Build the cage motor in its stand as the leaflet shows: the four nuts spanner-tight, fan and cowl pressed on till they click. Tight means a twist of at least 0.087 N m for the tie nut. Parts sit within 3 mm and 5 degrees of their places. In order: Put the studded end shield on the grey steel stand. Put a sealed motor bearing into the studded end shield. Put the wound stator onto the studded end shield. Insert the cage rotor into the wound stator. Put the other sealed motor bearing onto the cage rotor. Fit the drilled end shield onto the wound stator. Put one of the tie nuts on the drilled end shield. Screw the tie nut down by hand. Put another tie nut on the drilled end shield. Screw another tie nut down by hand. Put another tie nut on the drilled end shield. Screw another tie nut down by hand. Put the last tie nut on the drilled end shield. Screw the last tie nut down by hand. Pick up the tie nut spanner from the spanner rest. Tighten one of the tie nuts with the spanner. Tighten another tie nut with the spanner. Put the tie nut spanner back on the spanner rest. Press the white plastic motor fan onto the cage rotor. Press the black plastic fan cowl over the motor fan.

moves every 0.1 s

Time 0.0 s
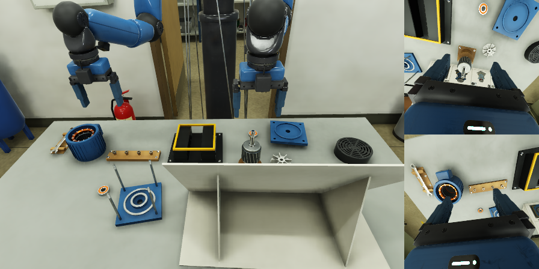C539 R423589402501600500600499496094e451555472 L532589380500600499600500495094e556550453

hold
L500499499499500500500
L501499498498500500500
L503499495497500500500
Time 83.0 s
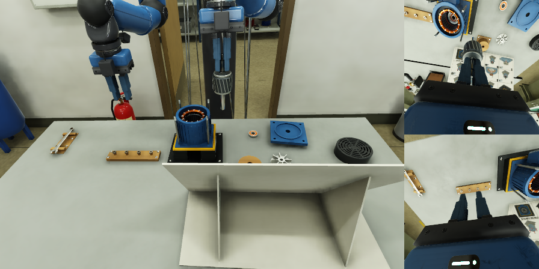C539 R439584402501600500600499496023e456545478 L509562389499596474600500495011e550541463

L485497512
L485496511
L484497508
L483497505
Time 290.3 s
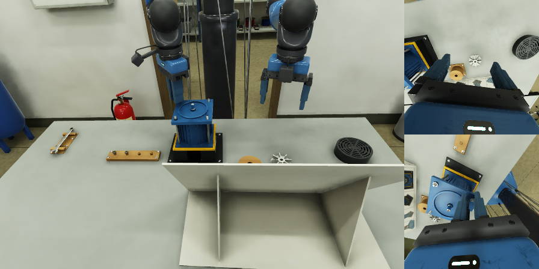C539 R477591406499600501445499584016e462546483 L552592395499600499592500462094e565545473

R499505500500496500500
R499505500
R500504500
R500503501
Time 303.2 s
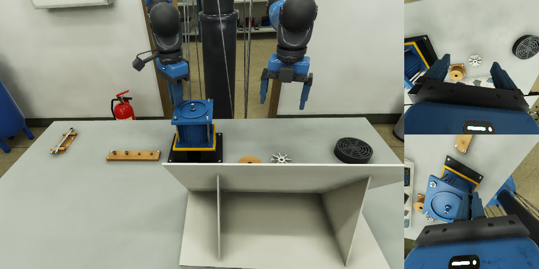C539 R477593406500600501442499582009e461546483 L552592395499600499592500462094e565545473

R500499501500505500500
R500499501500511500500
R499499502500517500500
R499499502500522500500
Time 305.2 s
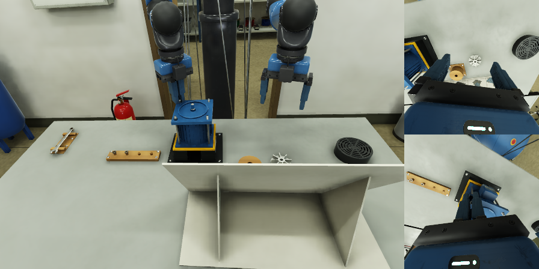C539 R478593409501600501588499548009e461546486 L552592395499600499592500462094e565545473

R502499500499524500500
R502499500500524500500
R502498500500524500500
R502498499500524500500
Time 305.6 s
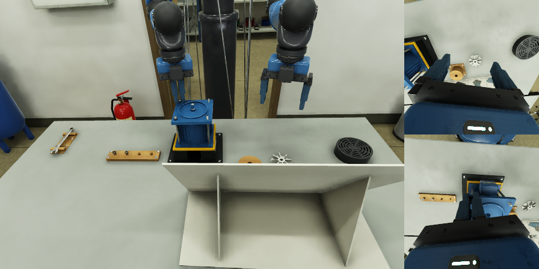C539 R479593410501600501599499513009e461546486 L552592395499600499592500462094e565545473

R502498499500524500500
R502498499499524500500
R502498499499524500500
R502498499499524500500
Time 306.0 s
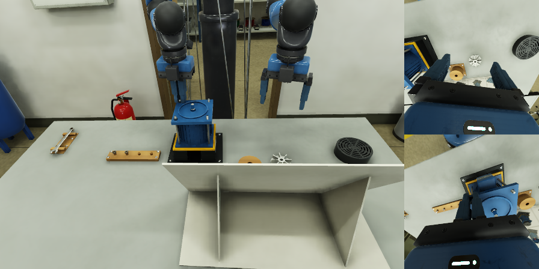C539 R479593409501600500598499481009e461546486 L552592395499600499592500462094e565545473

R502498499499524500500
R501498499500524500500
R501499499500523500500
R501499498499524500500
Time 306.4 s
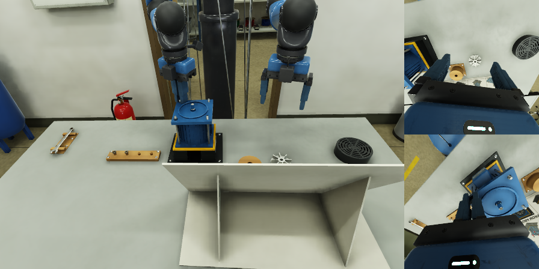C539 R480593409501600500583499444009e461546486 L552592395499600499592500462094e565545473

R501499498499524501500
R501499498499523501500
R501499498500519500500
R500499499500514500500
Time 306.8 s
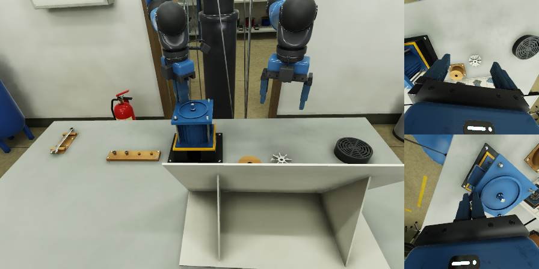C539 R481593408501600500561500421009e462546485 L552592395499600499592500462094e565545473

R500499499
hold
R500499500499500500500
hold
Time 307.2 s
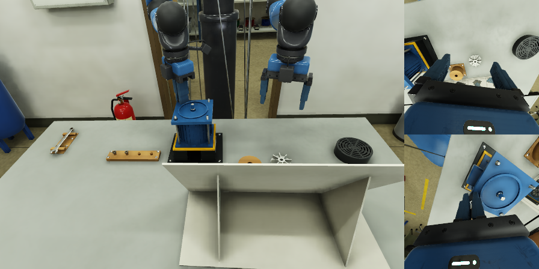C539 R481593408501600500558499418009e462546485 L552592395499600499592500462094e565545473

R500498500500500500506
hold
hold
hold
hold
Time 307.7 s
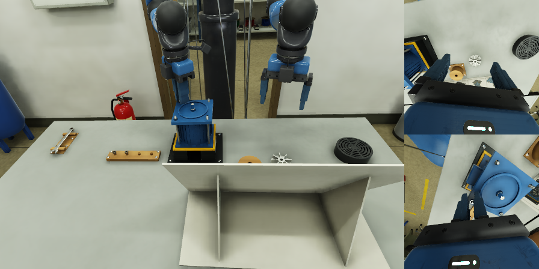C539 R481593408501600500557499418015e462546485 L552592395499600499592500462094e565545473

R500499500
R499497500
R499495500500498500500
R500495500500495500500
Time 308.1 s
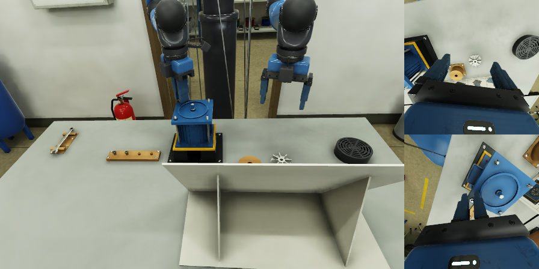C539 R481591408501600500559499420015e462546485 L552592395499600499592500462094e565545473

R500496501500492500500
R500498501500488500500
R499500501500482500500
R499500502500478500500
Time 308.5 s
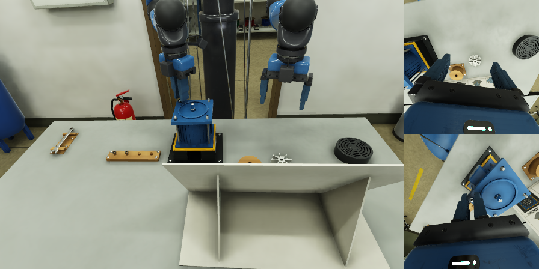C539 R481591408501600500573499432015e462546485 L552592395499600499592500462094e565545473

R498500501500476500500
R498500501500475500500
R499500501500475500500
R499500501500475500500
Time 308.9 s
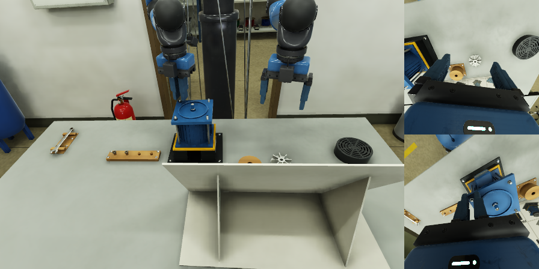C539 R480591409501600500595499468015e461546485 L552592395499600499592500462094e565545473

R498499501499475500500
R498499501499475500500
R498500501500475500500
R498500500500475500500
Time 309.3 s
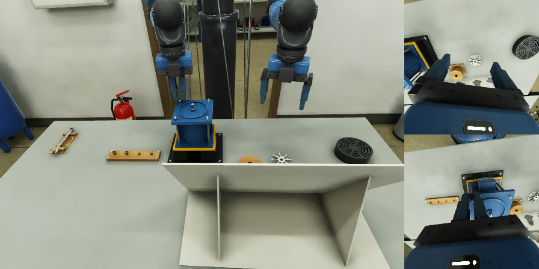C539 R479591409501600500600499502015e461546486 L552592395499600499592500462094e565545473

R498500500500476500500
R498499500500476501500
R498499499500475501500
R499500499500475500500
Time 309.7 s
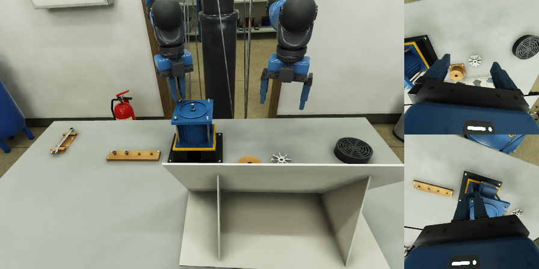C539 R478591409500600500590500543015e461546486 L552592395499600499592500462094e565545473

R498500499500475500500
R498500499500475500500
R498500499500475500500
R499500499500475500500
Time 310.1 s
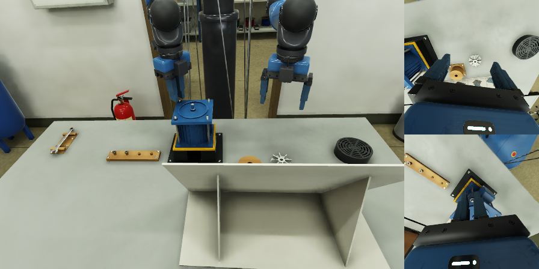C539 R477591409500600500567499574015e461546486 L552592395499600499592500462094e565545473

R499500499500475500500
R499500499500475500500
R499500499500476500500
R500500498500476500500
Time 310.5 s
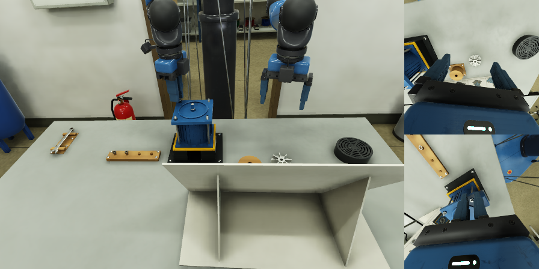C539 R477591408500600501534499594015e461546485 L552592395499600499592500462094e565545473

R500499498500475500500
R500499499500475500500
R500500499500475500500
R500500498500475500500
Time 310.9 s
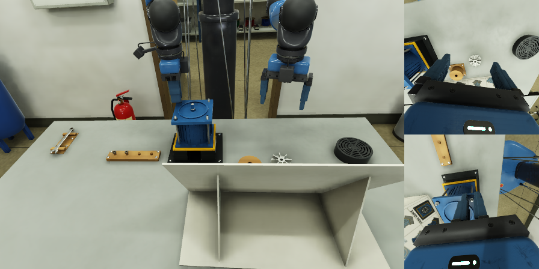C539 R477591407500600501496499600015e461546484 L552592395499600499592500462094e565545473

R500499498500475500500
R501500498500475500500
R501500498500476500500
R500499498500476500500
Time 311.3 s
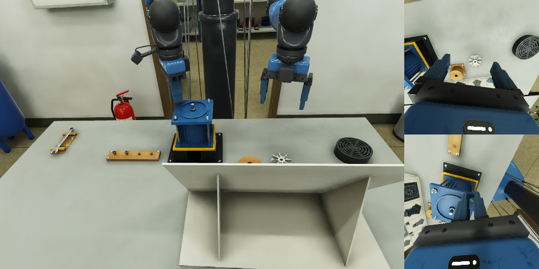C539 R477591406500600501459499591015e461546483 L552592395499600499592500462094e565545473

R500499499500480500500
R500500500500486500500
R500502500500492500500
R500504500
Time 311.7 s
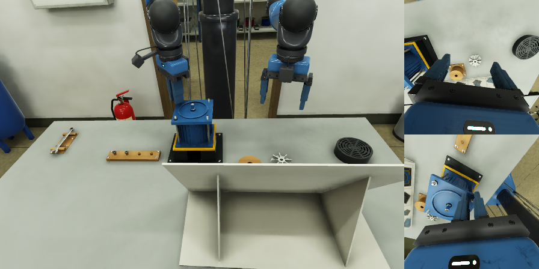C539 R477591406500600501443499582015e462546483 L552592395499600499592500462094e565545473

R500505500499499500500
R500504500
R500502501500500500500
hold
R500500500
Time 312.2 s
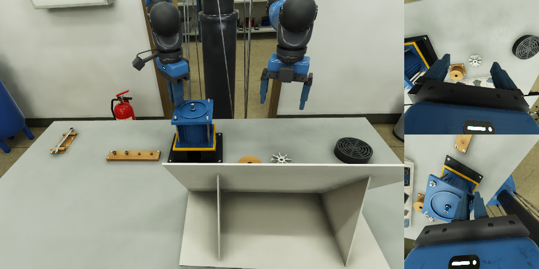C539 R477593406500600500442499582015e461546484 L552592395499600499592500462094e565545473

hold
hold
hold
R500500500500500500497
R500500500500500500496
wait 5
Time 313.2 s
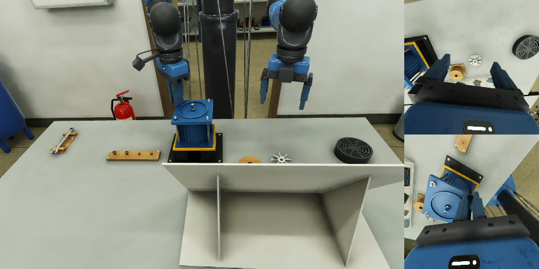C539 R477593406500600500442499582011e461546484 L552592395499600499592500462094e565545473

R500499501500500500497
hold
hold
hold
hold
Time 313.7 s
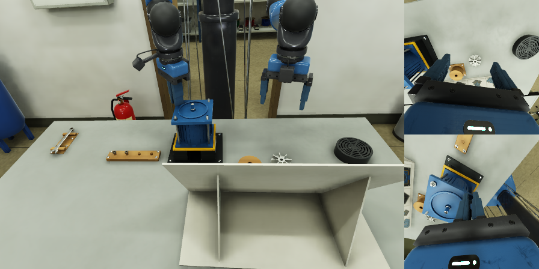C539 R477593406500600500442500582010e461546484 L552592395499600499592500462094e565545473

R500500501500505500496
R500500501500511500509
R500500502500517500500
R500500502500522500500
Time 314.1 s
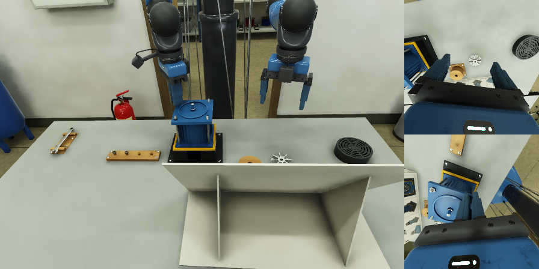C539 R477593406500600500456500590009e461546484 L552592395499600499592500462094e565545473

R500500502500523500500
R500500502500523500500
R499500502500524500500
R499500502500524500500
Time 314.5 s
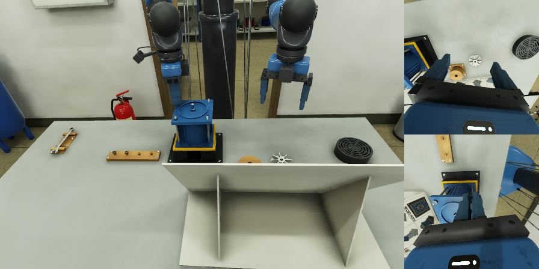C539 R477593407500600500496500600010e461546485 L552592395499600499592500462094e565545473

R500500502500524500500
R500500502501524500500
R500500502501524500500
R500500501500524500500
